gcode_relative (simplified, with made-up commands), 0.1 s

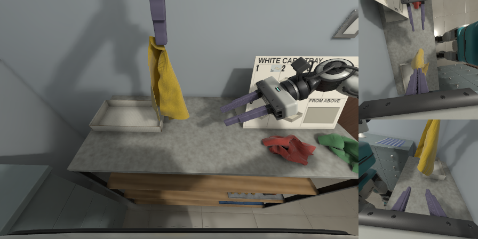R 437 -161 1049, 2 82 -57, 100 -2 0, 50. L 469 40 1269, 0 0 -100, -100 2 0, 2. Base. Head 0 49. Camera 148 0 1354, 66 0 -75, 0 -100 0

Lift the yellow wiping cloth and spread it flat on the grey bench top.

T2 G91 G1 X0.0 Y0.0 Z0.0 A0.0 B0.0 C0.0 S5.5
